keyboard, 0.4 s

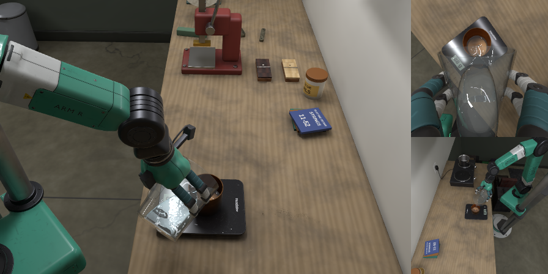R -56 627 485, 17 97 17, 79 -3 -61, 104, tips 19 -62 148, 18 58 147, -18 55 147, -18 -59 147. Camera 799, 0 69 72, 100 0 0

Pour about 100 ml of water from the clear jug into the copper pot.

> x14
